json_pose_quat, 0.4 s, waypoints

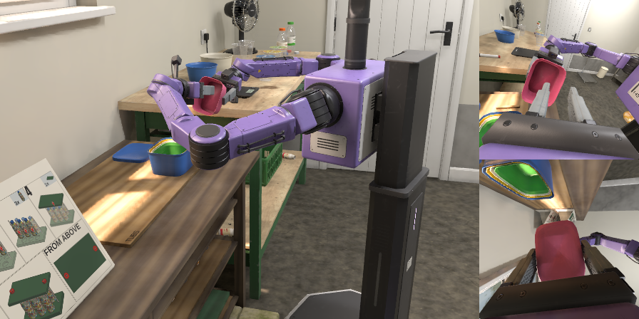R 538 40 1000, -8 96 -27, -97 -14 -21, 83. L 494 140 1044, 5 -98 -20, -100 -6 7, 37. Base. Camera -513 1414 1411, 53 -77 -35, -83 -56 -1
{"right": {"position": [0.538, 0.040, 1.000], "rotation": [0.455, -0.643, 0.473, 0.395], "gripper": 0.083}, "left": {"position": [0.494, 0.140, 1.044], "rotation": [0.451, 0.580, -0.516, 0.441], "gripper": 0.037}, "base": [0.000, 0.000, 0.000]}

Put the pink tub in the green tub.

{"right": {"position": [0.500, 0.051, 1.019], "rotation": [0.464, -0.533, 0.535, 0.464], "gripper": 0.079}, "left": {"position": [0.499, 0.128, 1.051], "rotation": [0.472, 0.525, -0.526, 0.474]}}
